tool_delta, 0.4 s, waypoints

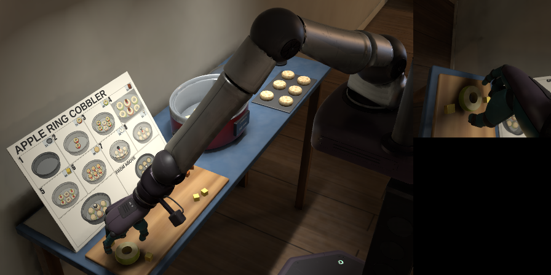R -201 835 723, -10 98 18, -88 0 -47, 45, tips 15 6 125, 15 88 125, 6 44 74, -10 40 66, -21 39 59. Base. Camera 890, -1 59 81, 100 2 0

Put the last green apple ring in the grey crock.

R508503527500500500501t500499500i500501500m500500500r500500499l500500500
